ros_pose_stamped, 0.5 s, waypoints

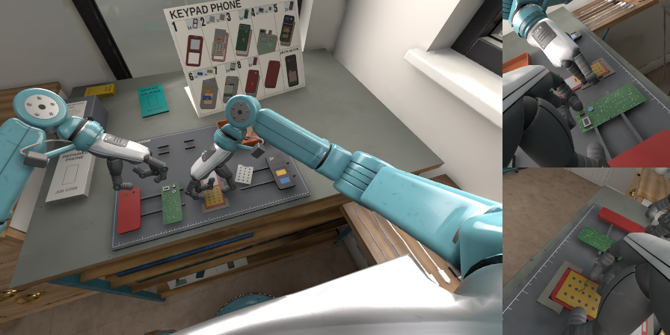R 405 0 9, -34 0 -94, -1 100 0, 25, tips 16 19 106, 17 74 108, 6 44 74. L 449 146 55, -35 0 -94, -1 100 0, 29, tips 16 -17 107, 16 -77 107, 6 -43 74. Base. Camera 142 -20 480, 56 -16 -81, -28 -96 0
right_pose: {position: {x: 0.4050, y: -0.0004, z: 0.0087}, orientation: {x: 0.006, y: -0.985, z: -0.001, w: 0.174}}
right_gripper: {position: 0.0245}
right_thumb: {thumb_x: 0.0164, thumb_y: 0.0194, thumb_z: 0.1063}
right_index: {index_x: 0.0168, index_y: 0.0740, index_z: 0.1075}
right_middle: {middle_x: 0.0061, middle_y: 0.0437, middle_z: 0.0744}
left_pose: {position: {x: 0.4488, y: 0.1464, z: 0.0552}, orientation: {x: 0.004, y: -0.984, z: 0.000, w: 0.177}}
left_gripper: {position: 0.0289}
left_thumb: {thumb_x: 0.0163, thumb_y: -0.0166, thumb_z: 0.1067}
left_index: {index_x: 0.0165, index_y: -0.0774, index_z: 0.1071}
left_middle: {middle_x: 0.0062, middle_y: -0.0435, middle_z: 0.0741}
base: {forward: 0.0000, left: 0.0000, turn_left: 0.000}

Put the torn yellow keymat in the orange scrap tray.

right_pose: {position: {x: 0.4050, y: -0.0005, z: 0.0087}, orientation: {x: 0.006, y: -0.985, z: -0.001, w: 0.174}}
right_gripper: {position: 0.0182}
right_thumb: {thumb_x: 0.0173, thumb_y: 0.0234, thumb_z: 0.1065}
right_index: {index_x: 0.0173, index_y: 0.0691, index_z: 0.1076}
right_middle: {middle_x: 0.0062, middle_y: 0.0438, middle_z: 0.0738}
left_pose: {position: {x: 0.4490, y: 0.1465, z: 0.0551}, orientation: {x: 0.004, y: -0.984, z: 0.000, w: 0.177}}
left_gripper: {position: 0.0287}
left_thumb: {thumb_x: 0.0161, thumb_y: -0.0162, thumb_z: 0.1064}
left_middle: {middle_x: 0.0062, middle_y: -0.0435, middle_z: 0.0740}
